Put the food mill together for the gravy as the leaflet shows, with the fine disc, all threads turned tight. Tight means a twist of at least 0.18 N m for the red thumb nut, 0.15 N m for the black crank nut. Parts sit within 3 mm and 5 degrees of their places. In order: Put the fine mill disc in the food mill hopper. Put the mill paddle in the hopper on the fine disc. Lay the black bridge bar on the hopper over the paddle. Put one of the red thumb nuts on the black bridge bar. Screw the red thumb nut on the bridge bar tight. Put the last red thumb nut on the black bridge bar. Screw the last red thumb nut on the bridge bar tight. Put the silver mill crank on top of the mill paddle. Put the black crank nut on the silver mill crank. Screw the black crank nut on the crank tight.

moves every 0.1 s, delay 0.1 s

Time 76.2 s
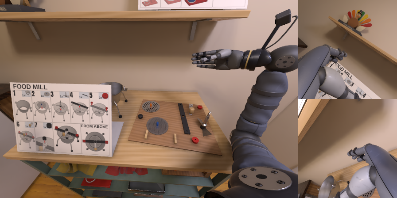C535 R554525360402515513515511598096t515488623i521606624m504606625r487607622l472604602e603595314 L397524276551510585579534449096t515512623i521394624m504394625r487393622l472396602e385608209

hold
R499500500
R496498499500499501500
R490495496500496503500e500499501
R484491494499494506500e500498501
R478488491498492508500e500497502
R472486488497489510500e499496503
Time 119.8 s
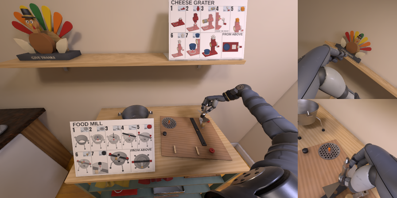C535 R596611381464589472440501580002t515535624i516559625m506545563r490543556l478542551e623580298 L397524276551510585579534449096t515512623i521394624m504394625r487393622l472396602e385608209

R448479533501505500500
R445482530501505500500
R442486525501506501500
R440490520501506501500
R438495515501505500500
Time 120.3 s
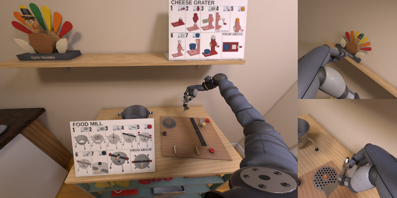C535 R567602397461589476448500585002t516534624i516559625m506545563r490543556l478542551e611583313 L397524276551510585579534449096t515512623i521394624m504394625r487393622l472396602e385608209

R437497512501505500500
R436499507501505501500
R436499503500506501500
R436499497500506501500
R437499492501505501500
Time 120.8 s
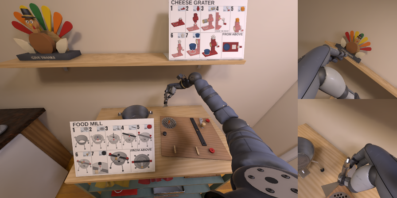C535 R533601402459589480456500590002t516534624i516559625m506545563r490543556l478542551e597588322 L397524276551510585579534449096t515512623i521394624m504394625r487393622l472396602e385608209

R438500486501505501500
R439500482500505501500
R440499478500505501500
R442499474500505501500
R449500474500504501500
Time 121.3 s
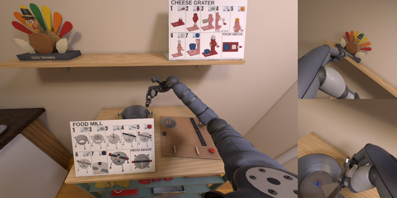C535 R499601393456588485465498594002t516534624i516559625m506545563r490543556l478542551e583594327 L397524276551510585579534449096t515512623i521394624m504394625r487393622l472396602e385608209

R458500478500504501500e478505505
R470501485500504500500
R482502490500503500500
R491501495
hold
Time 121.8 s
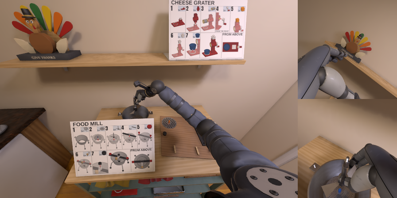C535 R481602384454588488471498596002t516534624i516559625m506545563r490543556l478542551e573597329 L397524276551510585579534449096t515512623i521394624m504394625r487393622l472396602e385608209

hold
R501508500
R502519500
R502532499501500501500
R502539500
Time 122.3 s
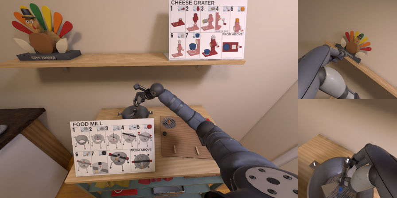C535 R481608384454588488471498596002t516534624i516559625m506545563r490543556l478542551e573599328 L397524276551510585579534449096t515512623i521394624m504394625r487393622l472396602e385608209

R502537500
R501529500
R500520499
R500514499
R500511500
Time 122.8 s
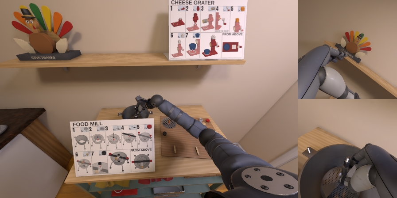C535 R482624384453588489471497596002t516534624i516559625m506545563r490543556l478542551e575606322 L397524276551510585579534449096t515512623i521394624m504394625r487393622l472396602e385608209

R500511499
R500510499
R500508500
R500505500
hold
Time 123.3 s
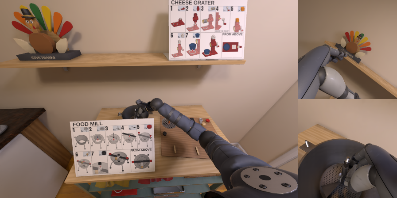C535 R482629384453588489471497596002t516534624i516559625m506545563r490543556l478542551e575608321 L397524276551510585579534449096t515512623i521394624m504394625r487393622l472396602e385608209

hold
Rt501508498i501492497
Rt500503499i500497499
Rt500499500i500501500
Rt500498500i500502500
Rt500497500i500503500
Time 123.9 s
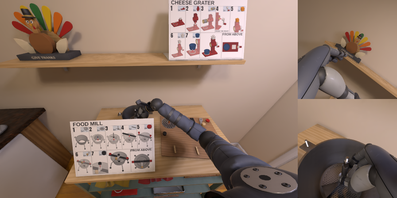C535 R482629384453588489471497596004t516534624i516559625m506545563r490543556l478542551e575608320 L397524276551510585579534449096t515512623i521394624m504394625r487393622l472396602e385608209

Rt500496500i499504500
Rt499493500i499508500m500498503r500498504l500498504
Rt499494500m500499504r500499504l500499503
Rm500500506r500498507l501498506
Rt500498500m500500504l501500503
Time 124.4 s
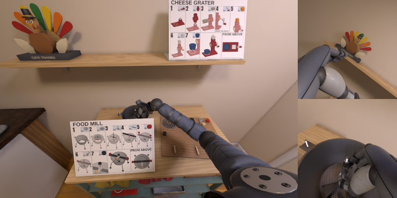C535 R482629384453588489471497596015t515526624i515568625m506544566r490542559l478540554e575608320 L397524276551510585579534449096t515512623i521394624m504394625r487393622l472396602e385608209

R501499500m500498505r500500504l500500503
R504492501t500499500m500498504r500500502l500500502
R509483502r500500502
R515471503m500500502e512486507
R520463505m500501502r500500502l500500501e515481509
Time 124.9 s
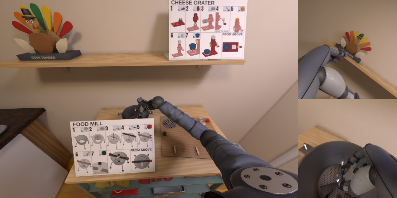C535 R484625384453588489471497596016t515525624i515569625m507542572r490541565l478540558e577607321 L397524276551510585579534449096t515512623i521394624m504394625r487393622l472396602e385608209

R521461505
R518465504
R513475503
R508485502l501499501
R503493501
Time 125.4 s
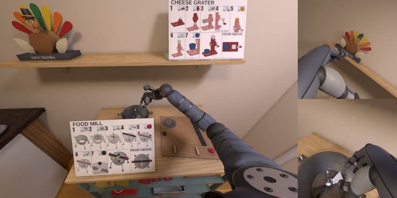C535 R493608387453588489471497596016t515524624i515569625m507543574r490541566l478540559e583598325 L397524276551510585579534449096t515512623i521394624m504394625r487393622l472396602e385608209

hold
R500500500
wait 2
Rt499496501i499506501
Rt500485502i499517502
Rt500473501i500525501
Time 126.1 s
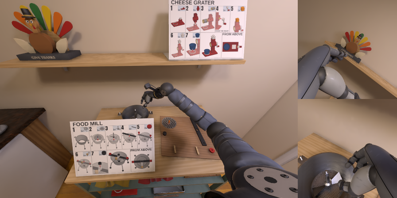C535 R494606387453588489471497596018t515524624i515570626m507543574r490541566l479539560e583598325 L397524276551510585579534449096t515512623i521394624m504394625r487393622l472396602e385608209

Rt500469498i500529497
Rt500477497i501520496
hold
hold
hold
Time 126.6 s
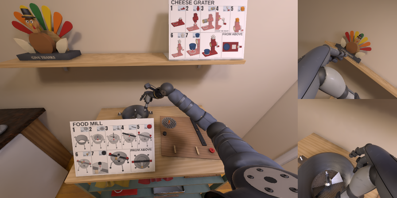C535 R494606387453588489471497596070t515488623i515605624m507543574r490541566l479539560e583598325 L397524276551510585579534449096t515512623i521394624m504394625r487393622l472396602e385608209

Ri500501500
Re508489503
Re515477506
Re516473506
Re515473505
Re512474505
